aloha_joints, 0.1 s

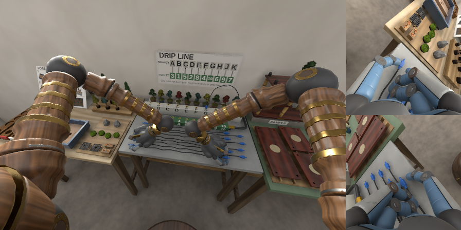R joints 16 102 -129 112 90 -95 3, 537 -215 23, -2 -71 -71, 0 71 -71, 0, tips 0 33 124, 22 0 179, 0 -29 67, -23 0 178. L joints 30 102 -127 119 81 -98 -3, 539 319 40, -1 72 -69, 1 69 72, 0, tips 0 -33 125, 23 0 179, 0 28 67, -23 0 179. Torso joints 230. Base. Camera 119 13 700, 72 12 -68, 16 -99 0
[0.528, 1.785, -2.217, 2.075, 1.412, -1.707, -0.046, 0.00, 0.000, -0.033, 0.125, 0.023, 0.000, 0.179, 0.000, 0.028, 0.067, -0.023, 0.000, 0.179, 0.274, 1.781, -2.253, 1.963, 1.572, -1.650, 0.055, 0.00, 0.000, 0.033, 0.124, 0.022, 0.000, 0.179, 0.000, -0.029, 0.067, -0.023, 0.000, 0.178, 0.230, 0.000, 0.000, 0.000]

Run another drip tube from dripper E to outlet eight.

[0.539, 1.777, -2.222, 2.067, 1.402, -1.697, -0.051, 0.00, 0.000, -0.034, 0.121, 0.023, 0.000, 0.179, 0.001, -0.008, 0.026, -0.023, 0.000, 0.178, 0.290, 1.766, -2.238, 1.959, 1.626, -1.661, 0.124, 0.00, 0.000, 0.035, 0.122, 0.023, 0.001, 0.178, 0.001, 0.008, 0.026, -0.022, 0.000, 0.178, 0.230, 0.000, 0.000, 0.000]
